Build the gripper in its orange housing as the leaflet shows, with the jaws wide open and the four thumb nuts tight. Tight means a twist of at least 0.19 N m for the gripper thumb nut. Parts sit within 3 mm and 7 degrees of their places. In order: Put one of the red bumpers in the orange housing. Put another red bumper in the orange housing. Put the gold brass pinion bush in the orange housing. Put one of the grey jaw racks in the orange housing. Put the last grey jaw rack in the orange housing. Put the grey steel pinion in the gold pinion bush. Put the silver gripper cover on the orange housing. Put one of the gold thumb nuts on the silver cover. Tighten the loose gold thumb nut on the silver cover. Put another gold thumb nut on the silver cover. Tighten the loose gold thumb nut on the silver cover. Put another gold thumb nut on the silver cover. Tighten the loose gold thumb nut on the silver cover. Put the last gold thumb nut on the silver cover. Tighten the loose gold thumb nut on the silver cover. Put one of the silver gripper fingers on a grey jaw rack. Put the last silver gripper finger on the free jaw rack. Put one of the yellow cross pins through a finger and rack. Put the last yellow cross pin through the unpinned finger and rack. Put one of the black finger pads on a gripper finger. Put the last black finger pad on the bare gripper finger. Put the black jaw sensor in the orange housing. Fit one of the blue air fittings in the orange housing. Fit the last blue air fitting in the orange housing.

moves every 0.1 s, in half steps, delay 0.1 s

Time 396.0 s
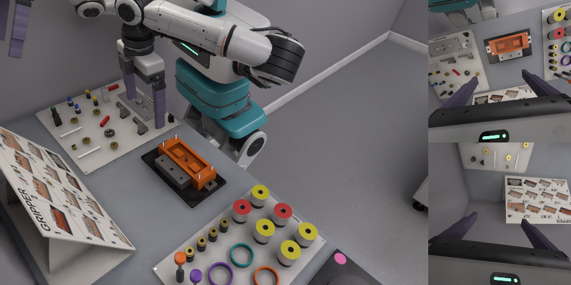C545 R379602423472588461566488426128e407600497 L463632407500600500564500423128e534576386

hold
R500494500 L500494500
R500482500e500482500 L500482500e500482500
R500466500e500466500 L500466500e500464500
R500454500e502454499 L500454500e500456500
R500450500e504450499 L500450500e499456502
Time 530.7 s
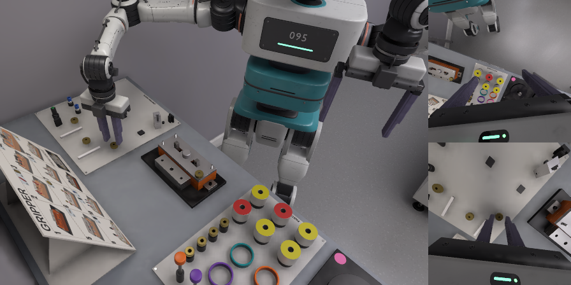C545 R430681427500600500596500472032e435607501 L584612382500600500596500471128e655556405

hold
hold
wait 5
R500516500
R500532500
R500530500
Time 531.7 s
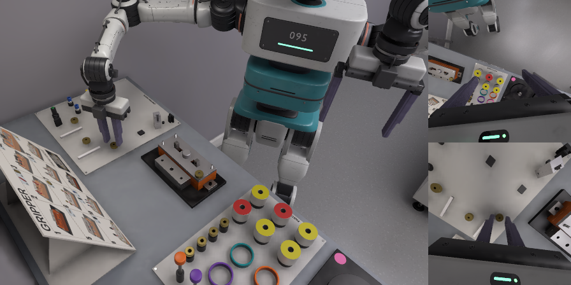C545 R430684427500600500596500473032e435608501 L584612382500600500596500471128e655556405

R498516501
R500506500
R501502502
hold
R500500500500500500468
R500500500
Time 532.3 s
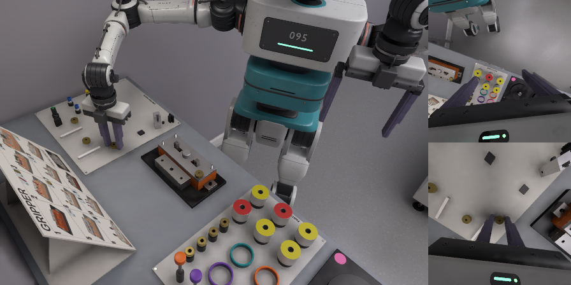C545 R430687427500600500596500473032e435609501 L584612382500600500596500471128e655556405

hold
hold
hold
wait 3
R500474500
R502446499
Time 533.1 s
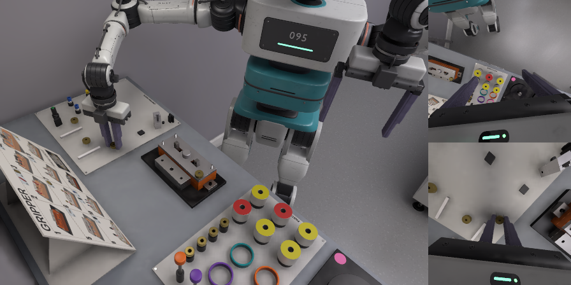C545 R430687427500600500596500473024e435609501 L584612382500600500596500471128e655556405

R506422500
R515414500500496500500
R525434500500476500500
R533462502502452499500
R542484503502440499500
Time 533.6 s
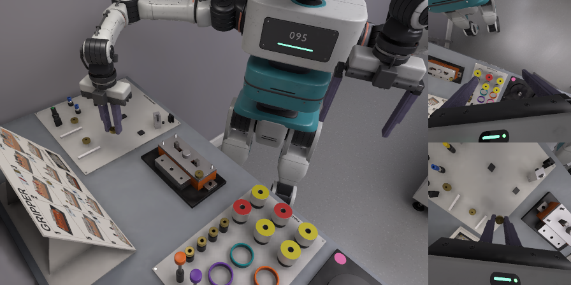C545 R433669427500600499598500480024e435605503 L584612382500600500596500471128e655556405

R548492502500436500500
R550498503500436500500
R552500503499436498500
R552500503501434498500
R552500503502434499500e498498492
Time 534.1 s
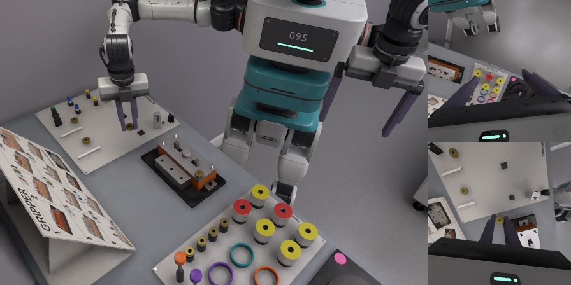C545 R446667428500600500592500539024e435606502 L584612382500600500596500471128e655556405

R554500502500436500500
R554500502500436500500
R554500502500436500500
R552500503499436498500
R552500503501434498500
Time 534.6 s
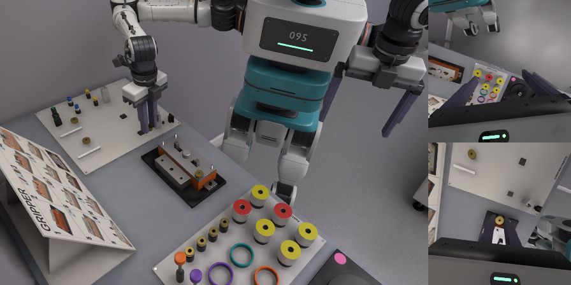C545 R461667429499600500552500585024e435606498 L584612382500600500596500471128e655556405

R554500502502434499500
R554500502500436500500
R550500503499440498500
R540504502499452498500
R525510502500468500500
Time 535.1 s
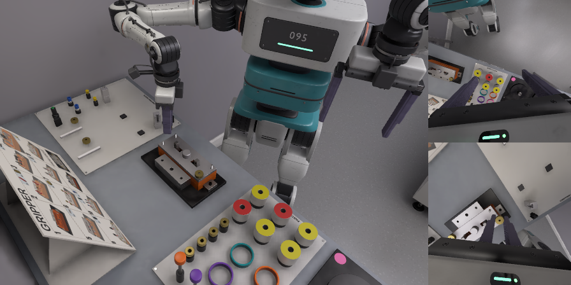C545 R475667429500600500494500600024e435609492 L584612382500600500596500471128e655556405

R515510500500482500500
R510506499500490500500
R506502500500494500500
R502502501
hold
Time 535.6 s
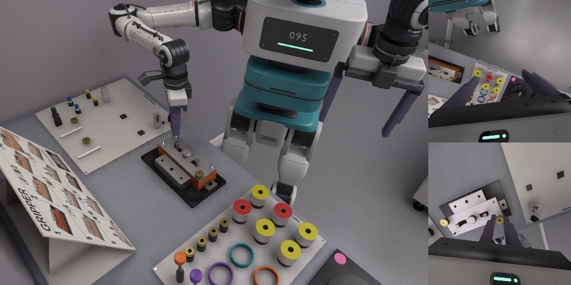C545 R480668429500600500476500597024e435610489 L584612382500600500596500471128e655556405

hold
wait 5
R500502500
R499504498
R498508499
R500510500
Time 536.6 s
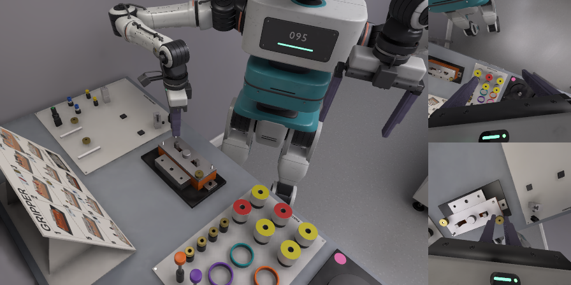C545 R479669429500600500476500597024e435610489 L584612382500600500596500471128e655556405

R500512500
R500512500
R500510500
R500508500
hold
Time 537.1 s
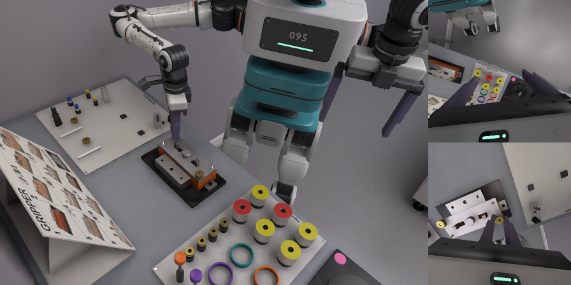C545 R479672429500600500476500597024e435611490 L584612382500600500596500471128e655556405

hold
R500502500500544500500e500496500
R500502500500586500500
R500502500500602500500
R500502500500604500500
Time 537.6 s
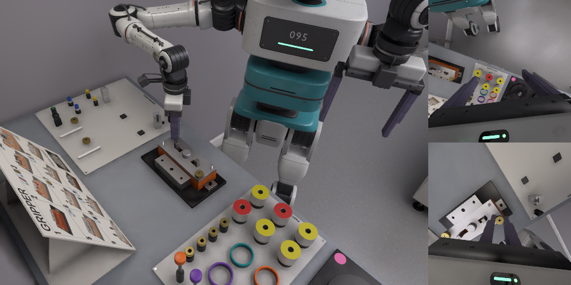C545 R479673429500600500507500600024e435611490 L584612382500600500596500471128e655556405

R500502500500604500500
R500502500500604500500
R500502500500604500500e500498500
R500502500500604500500
R499502498500604500500
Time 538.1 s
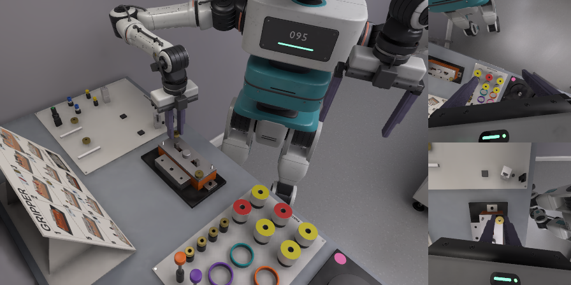C545 R479673430500600500587500549024e435611490 L584612382500600500596500471128e655556405

R499502498500604500500
R499502498500604500500
R499502498500604500500
R499502498500604500500e499494498
R499502498500604500500
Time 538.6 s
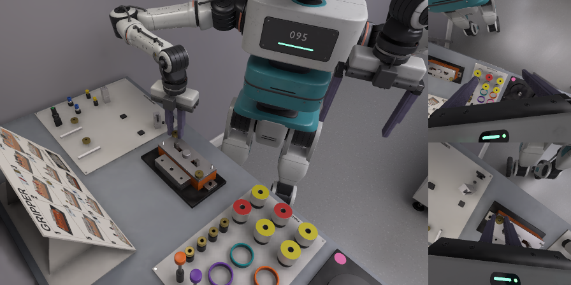C545 R480673430500600500589500455024e436612490 L584612382500600500596500471128e655556405

R499502498500604500500
R499502498500604500500
R499502498500604500500
R499502498500604500500
R499502498500604500500
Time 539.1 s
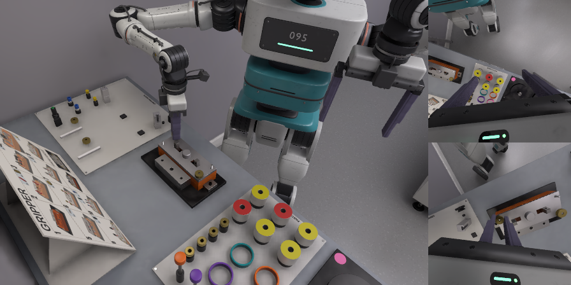C545 R480673429500600500513500401024e436612490 L584612382500600500596500471128e655556405

R499502498500598500510
R499502498500572500508
R500502500500544500500
R500502500500522500500
R500500500
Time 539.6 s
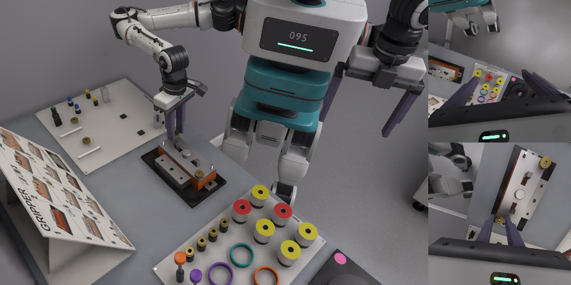C545 R480673429500600500442500419034e436613490 L584612382500600500596500471128e655556405

hold
hold
hold
hold
R500500500500454500500
R500500500500408500500
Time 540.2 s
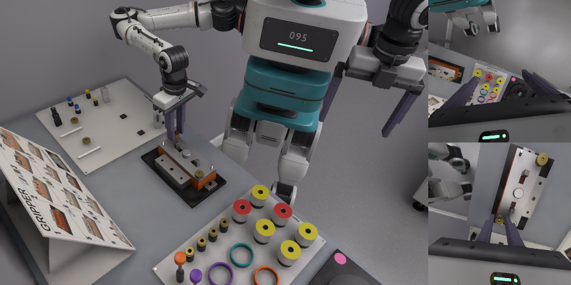C545 R480673429500600500443500418032e436613490 L584612382500600500596500471128e655556405

R500500500500392500500
R500500500500392500500e498492501
R500500500500392500500
R500500500500392500500
R501500502500392500500
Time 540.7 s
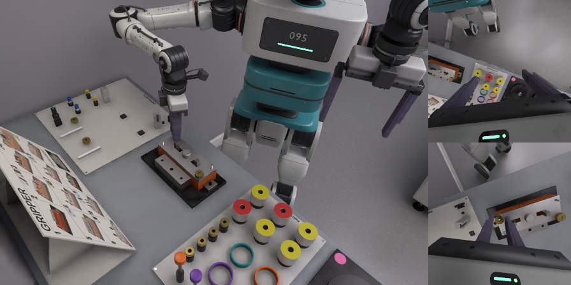C545 R480673429501600500539500408032e435612490 L584612382500600500596500471128e655556405

R498500501500392500500
R498500501500392500500
R500500500500392500500
R500500500500392500500
R500500500500392500500e499494498
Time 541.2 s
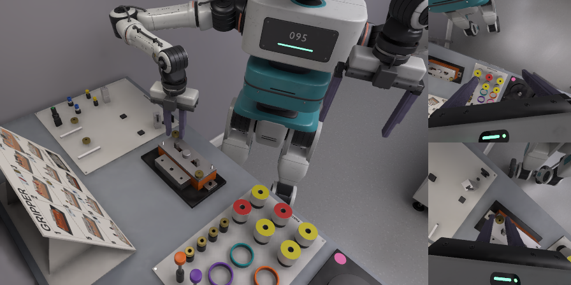C545 R480673429501600500599499485032e436612490 L584612382500600500596500471128e655556405

R500500500498390501500
R500500500498390501500
R500500500501392502500
R498500499501392502500
R499500498500392500500
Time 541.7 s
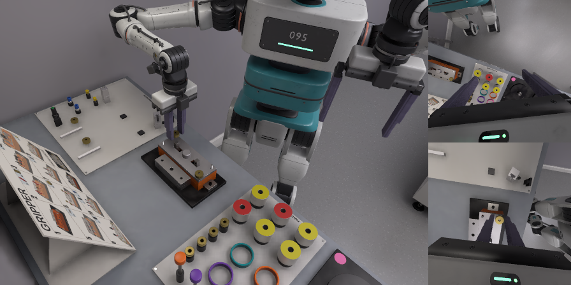C545 R480673429500600500564500577032e435612490 L584612382500600500596500471128e655556405

R500500500500392500500
R500500500500392500500e498490501
R500500500500392500500
R500500500500392500500
R500500500500392500500
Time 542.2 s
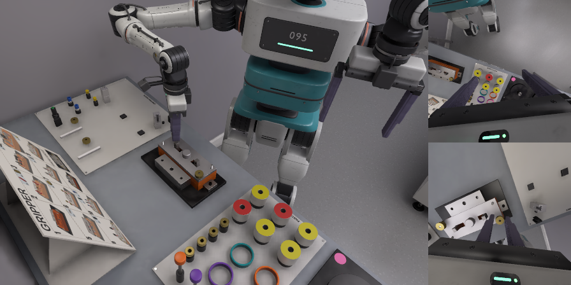C545 R479673429500600500468500595032e435610489 L584612382500600500596500471128e655556405

R500500500500392500500
R500500500500392500500
R500500500500392500500
R500500500500392500500
R500500500500390500500
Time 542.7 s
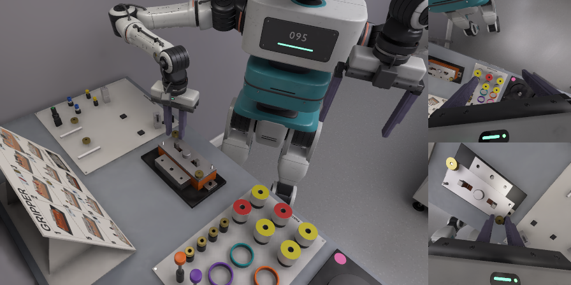C545 R479673429499600500403499523032e435611490 L584612382500600500596500471128e655556405

R500500500500398500500
R500500500500438500500
R500500500500478500500
hold
R500500500500500500468
